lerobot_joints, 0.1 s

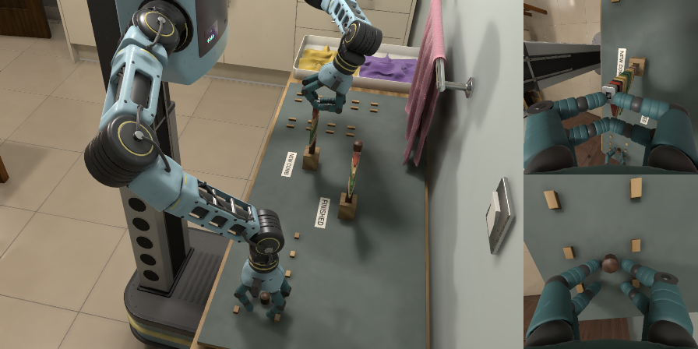R joints 56 78 -98 97 75 -51 28, 361 -424 31, 0 0 -100, 100 -5 0, 28, tips 18 -22 131, 19 22 131, -19 22 131, -19 -22 131. L joints 68 28 -79 98 -84 99 75, 362 55 223, -42 -6 -91, 90 8 -42, 6, tips 19 10 108, 19 -12 108, -19 -6 108, -19 4 108. Torso joints 795. Base. Camera 527 -1064 976, -20 73 -66, 96 27 2
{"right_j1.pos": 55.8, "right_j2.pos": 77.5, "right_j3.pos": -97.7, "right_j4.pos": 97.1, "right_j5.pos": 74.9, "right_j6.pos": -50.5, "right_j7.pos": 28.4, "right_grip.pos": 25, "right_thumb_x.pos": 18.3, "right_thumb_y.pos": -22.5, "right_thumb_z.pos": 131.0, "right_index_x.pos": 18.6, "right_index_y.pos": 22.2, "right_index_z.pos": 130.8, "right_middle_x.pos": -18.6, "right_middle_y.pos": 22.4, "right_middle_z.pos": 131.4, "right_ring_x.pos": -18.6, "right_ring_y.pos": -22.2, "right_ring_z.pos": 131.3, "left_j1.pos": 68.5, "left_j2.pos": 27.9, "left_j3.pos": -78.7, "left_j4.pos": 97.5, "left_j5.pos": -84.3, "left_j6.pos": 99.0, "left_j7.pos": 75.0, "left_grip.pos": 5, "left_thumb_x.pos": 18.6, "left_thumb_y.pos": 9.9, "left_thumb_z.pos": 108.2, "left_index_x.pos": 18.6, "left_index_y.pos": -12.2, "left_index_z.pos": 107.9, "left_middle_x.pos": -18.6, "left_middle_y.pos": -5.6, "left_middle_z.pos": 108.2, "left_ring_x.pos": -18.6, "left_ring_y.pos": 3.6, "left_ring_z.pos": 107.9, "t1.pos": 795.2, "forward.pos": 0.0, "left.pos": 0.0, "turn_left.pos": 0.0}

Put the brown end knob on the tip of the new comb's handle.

{"right_j1.pos": 55.4, "right_j2.pos": 76.8, "right_j3.pos": -97.8, "right_j4.pos": 96.1, "right_j5.pos": 75.0, "right_j6.pos": -49.8, "right_j7.pos": 27.8, "right_grip.pos": 26, "right_thumb_x.pos": 18.3, "right_thumb_y.pos": -22.5, "right_thumb_z.pos": 131.0, "right_index_x.pos": 18.6, "right_index_y.pos": 22.3, "right_index_z.pos": 130.8, "right_middle_x.pos": -18.6, "right_middle_y.pos": 22.5, "right_middle_z.pos": 131.4, "right_ring_x.pos": -18.6, "right_ring_y.pos": -22.3, "right_ring_z.pos": 131.2, "left_j1.pos": 68.4, "left_j2.pos": 27.9, "left_j3.pos": -78.7, "left_j4.pos": 97.5, "left_j5.pos": -84.3, "left_j6.pos": 99.0, "left_j7.pos": 75.0, "left_grip.pos": 0, "left_thumb_x.pos": 18.6, "left_thumb_y.pos": 7.9, "left_thumb_z.pos": 107.2, "left_index_x.pos": 18.6, "left_index_y.pos": -10.3, "left_index_z.pos": 106.9, "left_middle_x.pos": -18.6, "left_middle_y.pos": -2.6, "left_middle_z.pos": 107.2, "left_ring_x.pos": -18.6, "left_ring_y.pos": 1.6, "left_ring_z.pos": 106.9, "t1.pos": 795.1, "forward.pos": -0.2, "left.pos": -0.1, "turn_left.pos": 0.0}
